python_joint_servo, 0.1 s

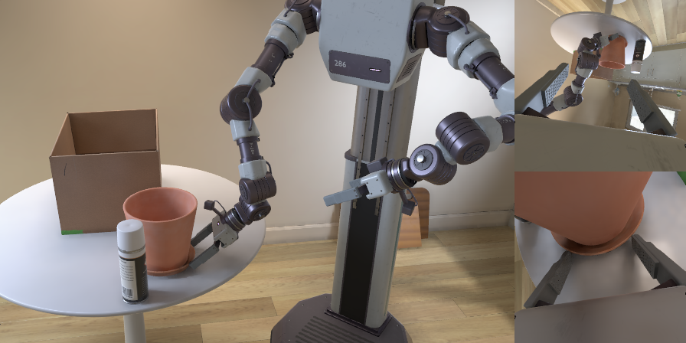R joints 56 7 -134 58 -58 -52 33, 510 -274 22, 49 -57 -66, -76 -65 0, 103. L joints 54 54 -58 95 -62 28 33, 480 149 335, -4 -84 -55, 100 -7 4, 104. Torso joints 884. Camera 1520 605 905, -75 -50 -42, -56 83 3
right.servo_j([0.984, 0.119, -2.340, 1.010, -1.020, -0.902, 0.583])
right.gripper.move(0.103)
left.servo_j([0.944, 0.940, -1.019, 1.655, -1.082, 0.488, 0.568])
left.gripper.move(0.104)
torso.move(0.884)

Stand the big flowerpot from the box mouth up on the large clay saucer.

right.servo_j([0.999, 0.181, -2.333, 1.004, -0.904, -0.899, 0.444])
left.servo_j([0.947, 0.936, -1.020, 1.653, -1.084, 0.487, 0.570])
torso.move(0.883)
